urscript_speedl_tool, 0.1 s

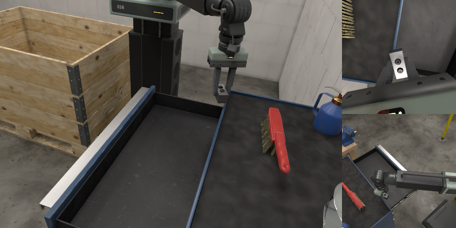R 190 434 755, 1 100 0, -100 1 -9, 30. Camera 1456, 3 58 82, 100 -6 0

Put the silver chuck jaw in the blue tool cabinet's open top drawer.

speedl(in_tool([-0.002, 0.204, -0.001, 0.01, -0.03, 0.68]), a=5)
rq_move(255)
